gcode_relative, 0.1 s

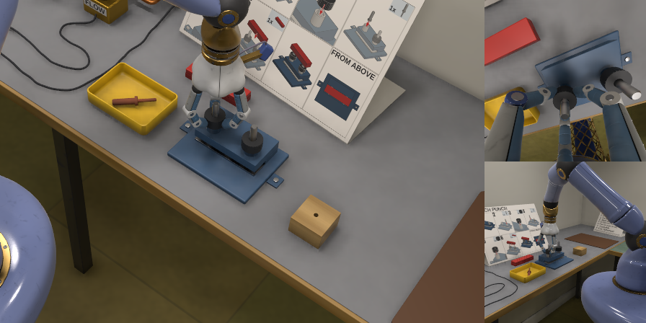R 541 -94 71, 0 0 -100, -77 -63 0, 29, tips 0 -23 145, 19 11 145, -20 11 146. Base. Camera -217 -631 1104, 53 33 -78, 60 -79 8

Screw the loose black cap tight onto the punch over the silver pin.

G91 G1 X0.0 Y0.0 Z0.0 A0.0 B-0.2 C-0.4 S28.8
M100 (thumb) 0.0 -3.1 0.7
M100 (index) 3.3 2.2 1.3
M100 (middle) -3.2 1.9 1.2
